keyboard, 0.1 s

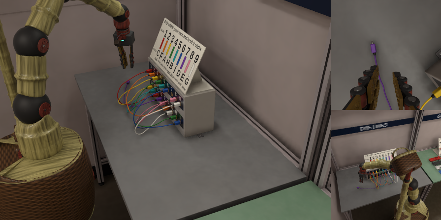R -210 741 1667, 4 99 15, 97 0 -25, 24. Base. Camera 1737, -1 52 85, 100 3 0

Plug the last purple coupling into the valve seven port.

> a5 f18 w13 q2
